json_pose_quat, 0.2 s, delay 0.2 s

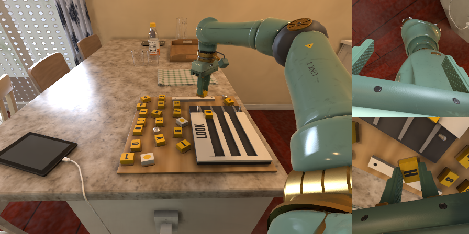R 517 -577 87, 0 1 -100, -1 100 1, 26. L 320 189 315, 0 0 -100, 0 -100 0, 110. Base. Head -45 36. Camera 155 -62 405, 57 -57 -59, -71 -71 0
{"right": {"position": [0.517, -0.577, 0.087], "rotation": [0.001, -0.006, 1.000, 0.007], "gripper": 0.026}, "left": {"position": [0.320, 0.189, 0.315], "rotation": [0.001, -1.000, 0.000, 0.001], "gripper": 0.110}, "base": [0.000, 0.000, 0.000], "head": [-0.785, 0.628]}

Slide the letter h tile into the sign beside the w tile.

{"right": {"position": [0.504, -0.572, 0.087], "rotation": [0.005, -0.428, 0.904, 0.005], "gripper": 0.000}}
